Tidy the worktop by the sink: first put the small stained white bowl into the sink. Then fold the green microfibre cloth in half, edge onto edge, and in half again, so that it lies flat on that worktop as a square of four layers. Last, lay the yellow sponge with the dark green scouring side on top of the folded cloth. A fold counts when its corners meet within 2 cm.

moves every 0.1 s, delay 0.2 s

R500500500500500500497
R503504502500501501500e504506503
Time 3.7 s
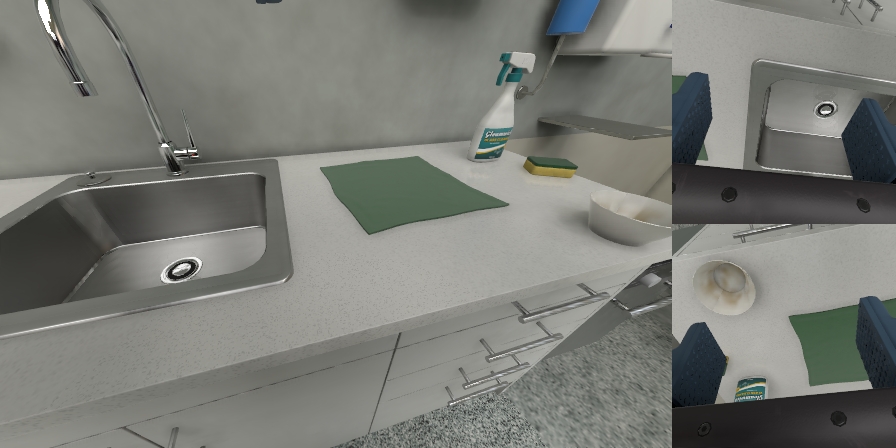C536 R596490298501600500403500476094e634479230 L480497273500600500403500477094e397477277

R509511506500501502490e510515507
R517521511499503505500e513520505
R524530516499504507488
R528536519499505508500
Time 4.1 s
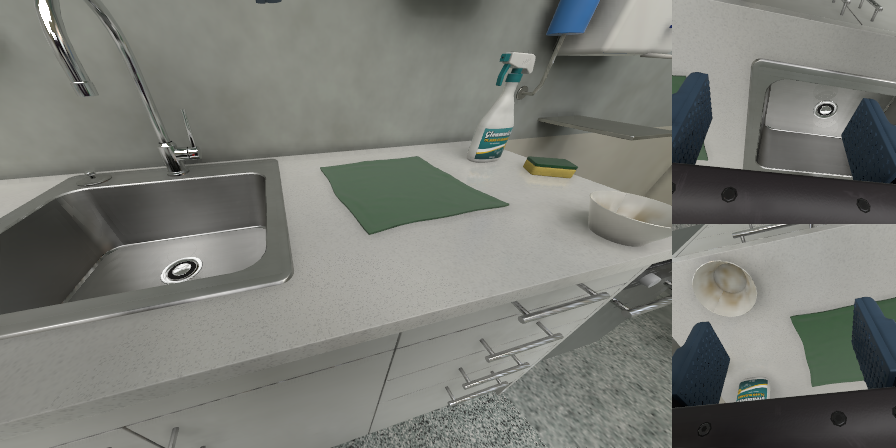C536 R598493300498600500403498477084e636482231 L480497273500600500403500477094e397477277

R531539520499505508493
R532540522499506509500
R533540522499506509493
R533540522499505508500
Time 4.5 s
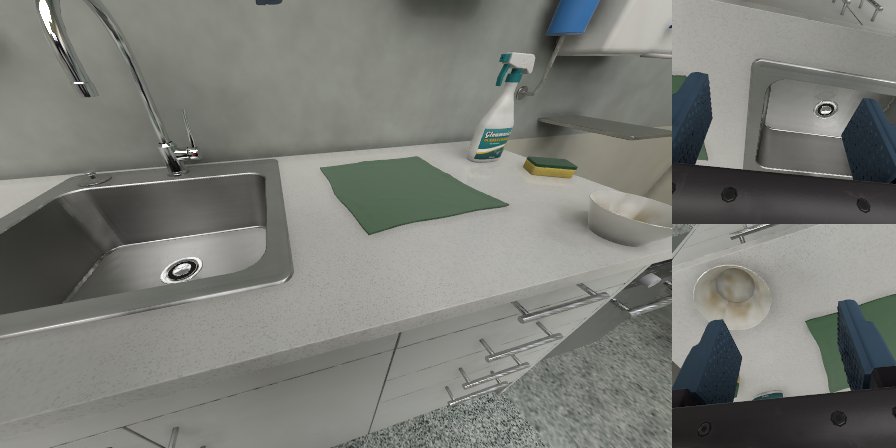C536 R610508307486599499402486484070e639488230 L480497273500600501403500477094e397477277

R532540522499505508493
R532540522500506509500
R533540522500506509493e506512514
R532539521499506509500e506513517
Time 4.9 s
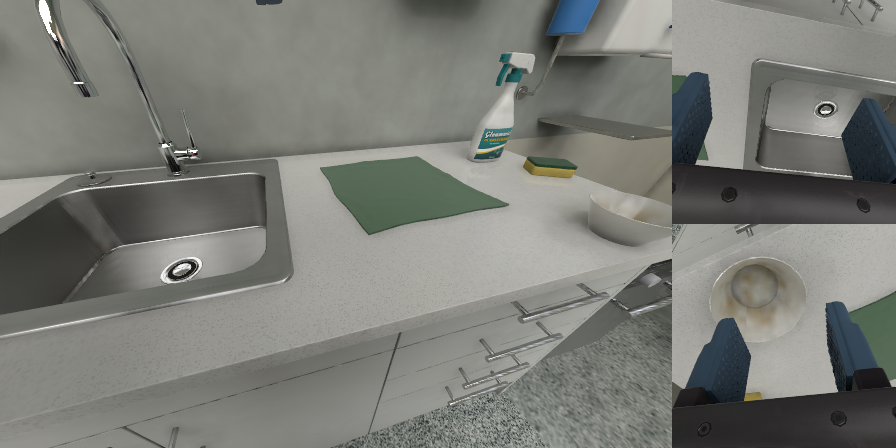C536 R623524316473596499404473492056e641491231 L480497273500600501403500477094e397477277

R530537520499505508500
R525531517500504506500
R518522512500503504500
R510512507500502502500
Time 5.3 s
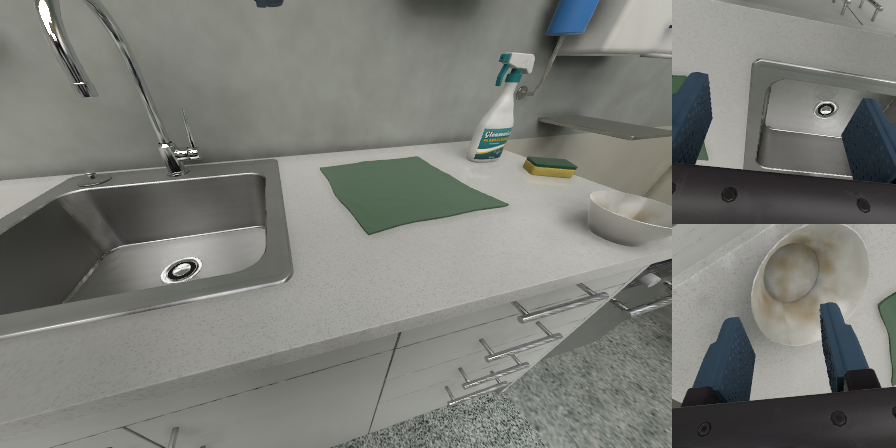C536 R636540324461592500408461500049e643496238 L480497273500600500403500477094e397477277

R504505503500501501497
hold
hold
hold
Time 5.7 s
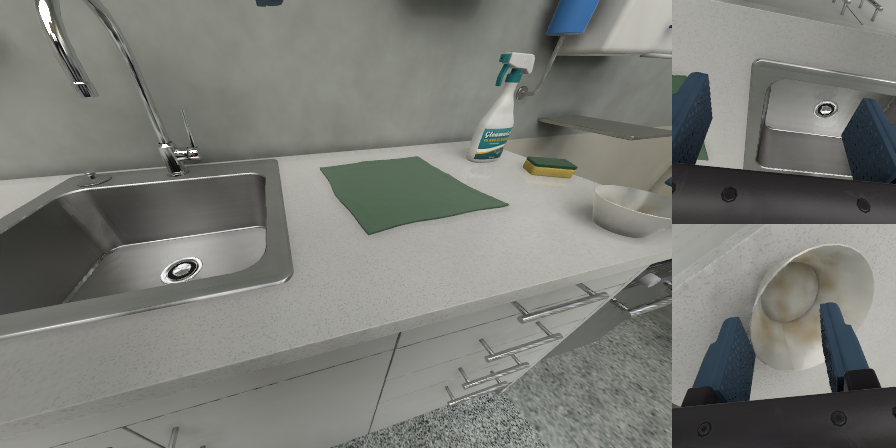C536 R640544327458591501409458502049e644498242 L480497273500600501403500477094e397477277

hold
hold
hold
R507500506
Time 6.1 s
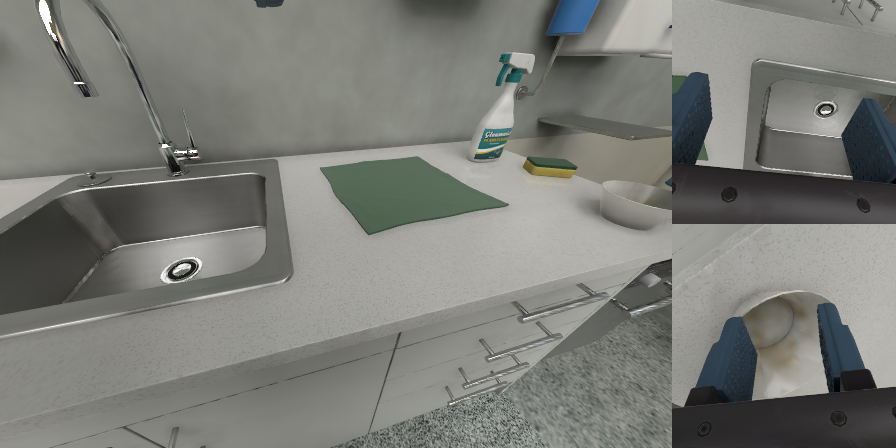C536 R640544327458591501409458502046e644498242 L480497273500600500403500477094e397477277

R516500512
R526502520
R531502524
R527502522
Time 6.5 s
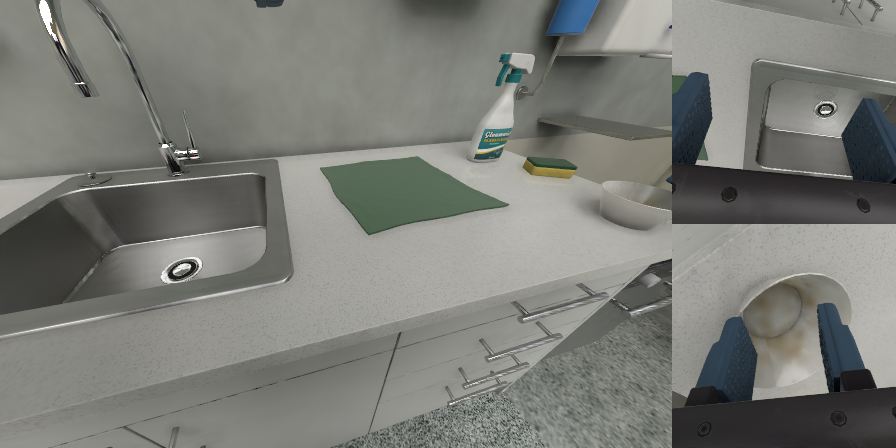C536 R644544330458591501409458502046e644498245 L480497273500600500403500477094e397477277

R520501515
R510501507
R504500502
hold
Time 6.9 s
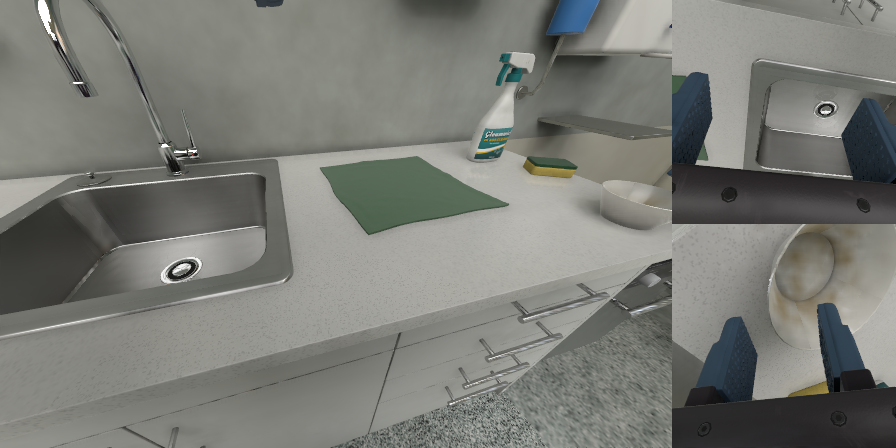C536 R654545338458591501409458502046e643501256 L480497273500600500403500477094e397477277

R500500500
R499502501
R498507502
R496514503
R492521503
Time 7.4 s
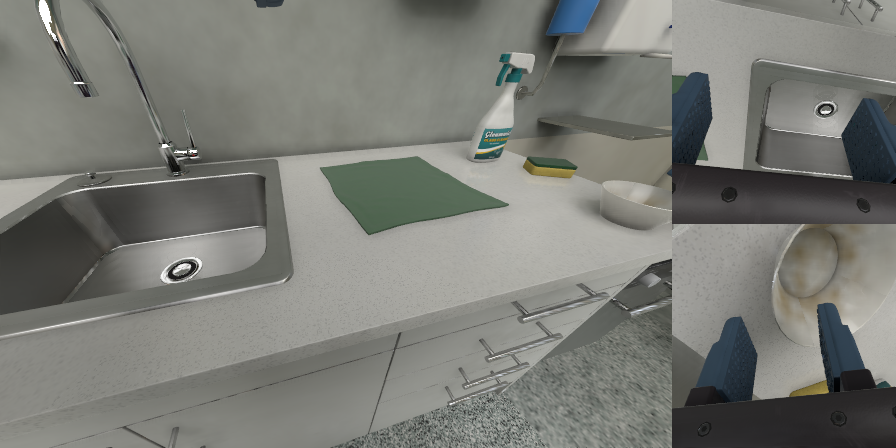C536 R655545338458591501409458502046e643501257 L480497273500600500403500477094e397477277

R490523502
R490521501
R493516500
R496510500
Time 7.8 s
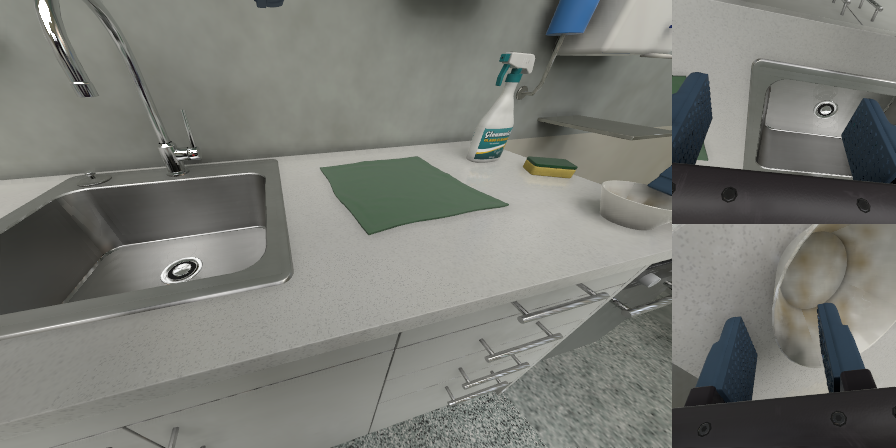C536 R652553339458591501409458502046e643502258 L480497273500600500403500477094e397477277

hold
hold
R500499500500500500493
hold
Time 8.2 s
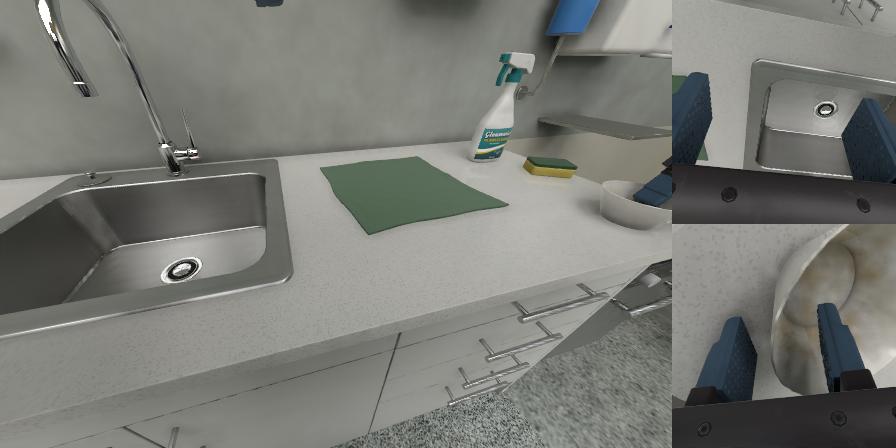C536 R650557339458591501409458502046e643502258 L480497273500600500403500477094e397477277

R500500500
hold
R500500500500500500493
hold
R500500500500500500493
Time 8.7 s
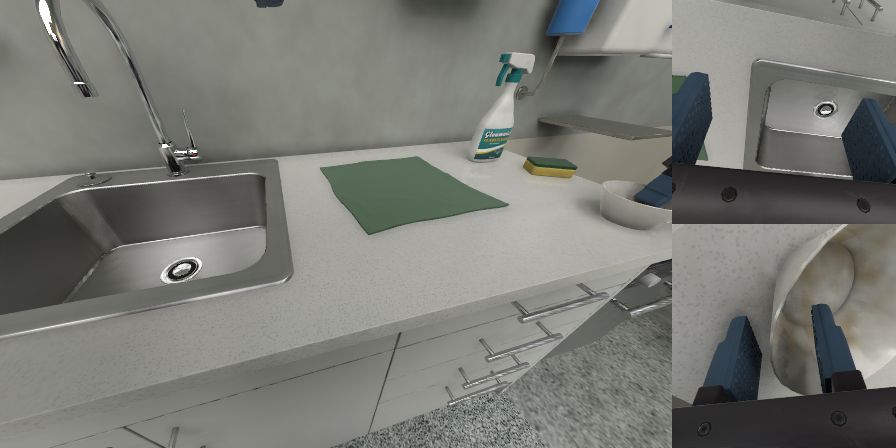C536 R650557339458591501409458502032e643502258 L480497273500600500403500477094e397477277

hold
R500500500500500500493
hold
R500500500500500500493
